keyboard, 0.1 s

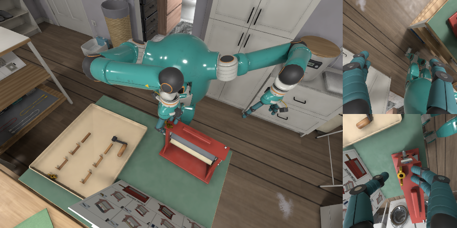R 14 544 339, 0 100 0, 66 0 75, 48, tips 0 -33 145, 12 32 147, -12 32 147. L 445 600 453, 0 100 0, -98 0 -22, 126, tips 0 75 145, 12 -74 147, -12 -74 147. Base. Camera 782, 4 81 58, 100 -5 0

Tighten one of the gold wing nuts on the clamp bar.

R> x9 thumb 0 3 0 index 0 -2 0 middle 0 -2 0
